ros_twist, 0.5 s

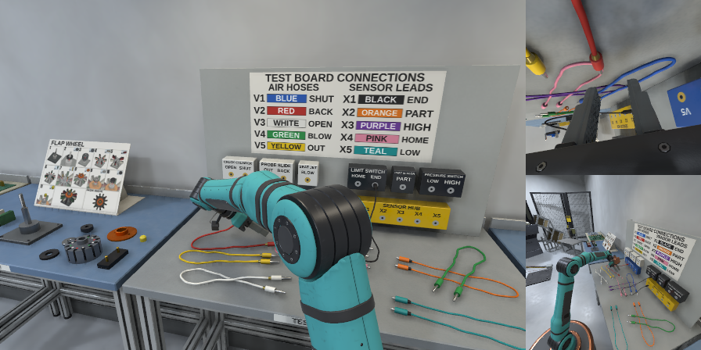R 738 300 59, 27 -72 -64, 94 34 0, 30. Base. Camera -167 163 563, 93 14 -33, 14 -99 -1

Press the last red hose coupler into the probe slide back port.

twist: {linear: {x: -0.015, y: -0.011, z: -0.019}, angular: {x: -0.01, y: 0.00, z: -0.21}}
gripper: {position: 0.030}
cmd_vel: {linear: {x: 0.000, y: 0.000}, angular: {z: 0.000}}
